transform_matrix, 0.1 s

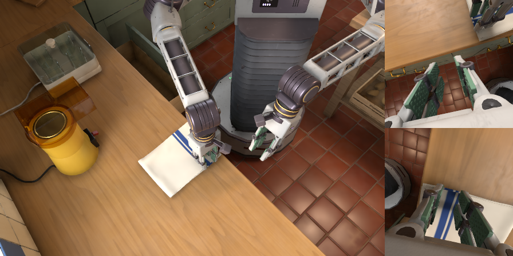R 733 -251 30, 3 1 -100, 70 -71 1, 32. L 730 -82 110, 27 -26 -93, -71 -71 -1, 32. Camera 1156 -202 907, -52 -10 -85, -9 99 -6
right matrix: 0.710 0.704 0.028 0.733 0.704 -0.710 0.013 -0.251 0.029 0.011 -1.000 0.030; gripper: 0.032
left matrix: 0.655 -0.705 0.271 0.730 -0.655 -0.709 -0.261 -0.082 0.376 -0.007 -0.927 0.110; gripper: 0.032

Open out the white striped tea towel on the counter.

right matrix: 0.700 0.703 0.127 0.730 0.693 -0.712 0.115 -0.237 0.172 0.007 -0.985 0.034
left matrix: 0.655 -0.705 0.271 0.729 -0.655 -0.709 -0.260 -0.082 0.376 -0.007 -0.927 0.110
